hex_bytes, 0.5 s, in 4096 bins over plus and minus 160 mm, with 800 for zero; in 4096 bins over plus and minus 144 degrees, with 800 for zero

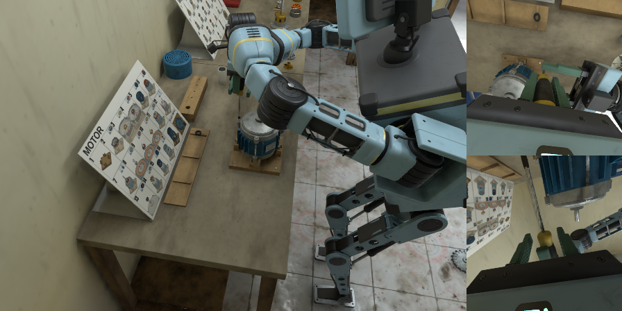R 25 737 952, -26 5 -96, 97 0 -26, 50. L 18 716 952, -4 100 0, 28 1 96, 29. Base. Camera 927, 0 74 67, 100 -1 0

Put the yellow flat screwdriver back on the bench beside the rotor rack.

7FE7FC804800800800FFF800800800800800800FFF800800800
